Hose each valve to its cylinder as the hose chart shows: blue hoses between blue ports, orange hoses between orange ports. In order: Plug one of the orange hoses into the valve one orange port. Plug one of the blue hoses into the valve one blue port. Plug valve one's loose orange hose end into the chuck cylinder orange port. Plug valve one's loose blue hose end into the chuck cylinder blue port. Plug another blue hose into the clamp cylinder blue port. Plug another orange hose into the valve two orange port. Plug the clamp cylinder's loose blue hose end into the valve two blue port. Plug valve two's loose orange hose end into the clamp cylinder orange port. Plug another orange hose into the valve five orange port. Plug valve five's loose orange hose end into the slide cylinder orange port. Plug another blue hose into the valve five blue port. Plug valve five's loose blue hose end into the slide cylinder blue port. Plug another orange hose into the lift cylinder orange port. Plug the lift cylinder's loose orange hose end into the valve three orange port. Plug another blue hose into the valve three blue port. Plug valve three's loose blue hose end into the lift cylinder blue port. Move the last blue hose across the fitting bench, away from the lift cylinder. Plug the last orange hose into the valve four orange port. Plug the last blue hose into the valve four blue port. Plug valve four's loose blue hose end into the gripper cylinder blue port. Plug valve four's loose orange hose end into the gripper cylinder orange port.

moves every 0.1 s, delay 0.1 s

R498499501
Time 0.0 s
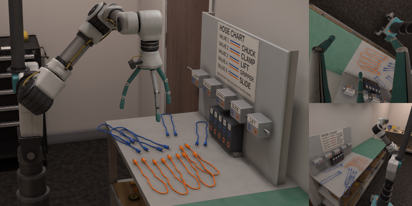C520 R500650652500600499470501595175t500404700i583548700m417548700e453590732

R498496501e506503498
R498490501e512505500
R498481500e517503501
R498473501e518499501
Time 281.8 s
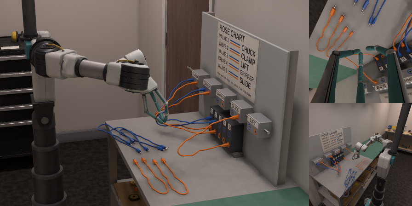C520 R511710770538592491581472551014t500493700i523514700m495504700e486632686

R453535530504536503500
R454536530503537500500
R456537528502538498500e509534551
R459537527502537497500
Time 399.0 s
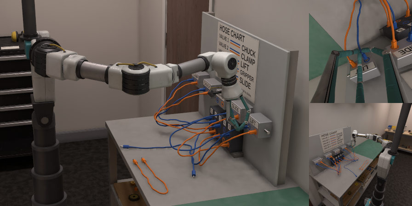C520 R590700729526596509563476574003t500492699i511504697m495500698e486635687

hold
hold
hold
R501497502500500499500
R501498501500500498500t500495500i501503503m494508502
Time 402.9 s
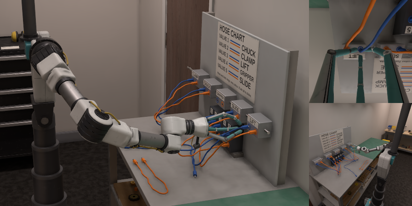C520 R589700730595512528481451585021t500483700i515508699m485508699e452667657

Rt500508500i492495500
Rt500508500i493496500m507496500
Rt500504500
hold
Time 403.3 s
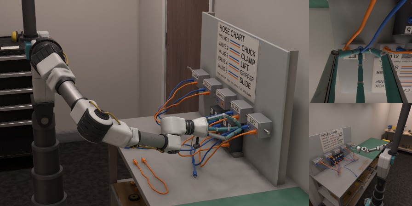C520 R589700730595512528481451585005t500491700i509505700m494504699e452667657

R499497501
hold
hold
hold
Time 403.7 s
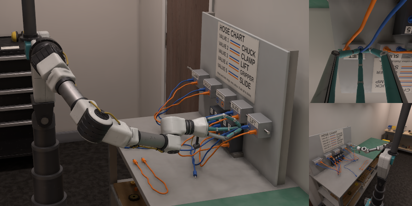C520 R589700730595512528481451585004t500491700i509505700m494504700e452667657

hold
hold
hold
R502497502
R505497503
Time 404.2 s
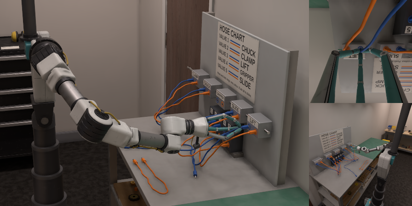C520 R589700730595512528481451585004t500491700i509505700m494504700e452667657

R509497504
R511496504
R513496504500500500500t500504499i495497499
R513496504t500506498i491496497
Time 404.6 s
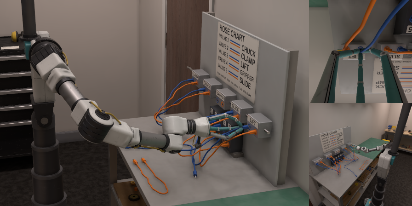C520 R591700730595512528481451585004t500491700i510505701m495503698e453668658

R515496504t500508497i487494495m497501503
R516496504t500510497i484493494m498500503
Rt500511496m499500503
Rt500513496i484493494m499499503
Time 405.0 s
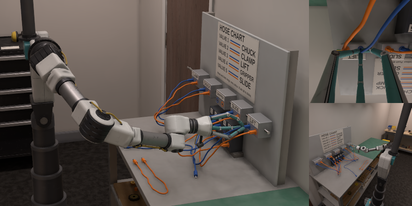C520 R592700731595512529481451585003t500492700i510505700m496502697e454668659

hold
hold
R507498503
R502499502
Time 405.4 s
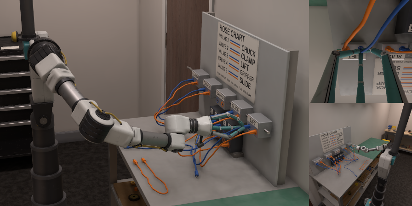C520 R592699731595513529481451585003t500493700i510505700m497503697e454668659

R497500502
R493501501
R493500502t500501499m497500501
R494500502i485493494m496499501
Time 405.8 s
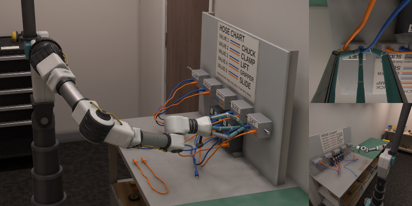C520 R592700730595512528481450585003t500493700i509506700m496504699e453668658

Ri486493495m496499501
Rt500504498
Rt500507497i490494495m503499499
Rt500509497i508504500m506500499
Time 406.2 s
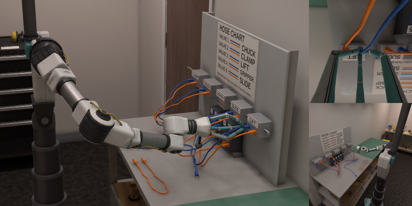C520 R591701731595512528481450585005t500491700i504506699m490503701e453668658

Rt500511497i507503498m510500497
Rt500512497i507502498m513499496
Rt500509498i508504499m514495494
Rt500506499i511507502m514491494
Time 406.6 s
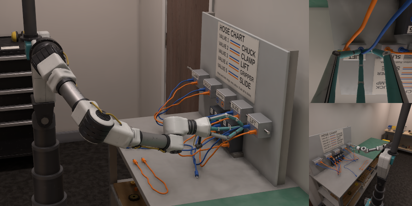C520 R591701730595512528481450585006t500496699i510509698m493507701e452668658

Rt500502500i510506502m512487494
Rt500498500m510484494
hold
hold
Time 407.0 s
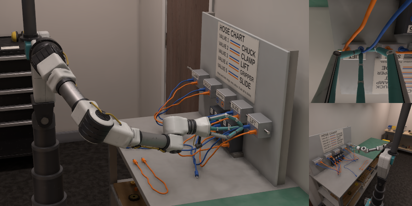C520 R591700730595512528481450585011t500494700i521516699m496502699e452668658

Rt500501499i501499500m498504501
Ri501498500
hold
Ri501499500
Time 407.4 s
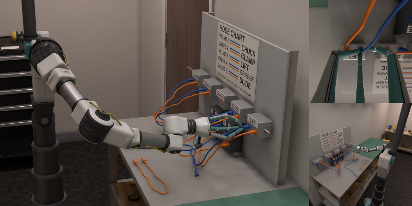C520 R591700730595512528481450585014t500492700i522515699m495501699e452668658

hold
Ri500499500
R499496501
R498494500
R496489498
R492484497500500501500
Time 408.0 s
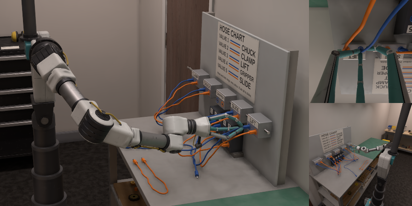C520 R591700730595512528481450585014t500492700i523513699m494503700e452668658

R485479498500499504500
R478477501499498508500
R468479507496496514500
R460485511493493519500
